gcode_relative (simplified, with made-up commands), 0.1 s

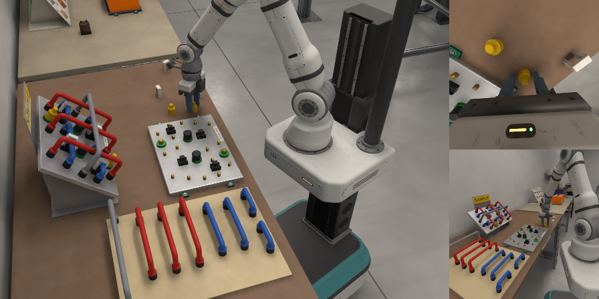R 257 -381 16, 0 0 -100, -91 -42 0, 38. Base. Camera 1025 784 978, -47 -60 -64, -79 62 0

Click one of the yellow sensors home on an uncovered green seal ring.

G91 G1 X0.1 Y-0.1 Z-0.4 A0.0 B0.0 C0.0 S0.3
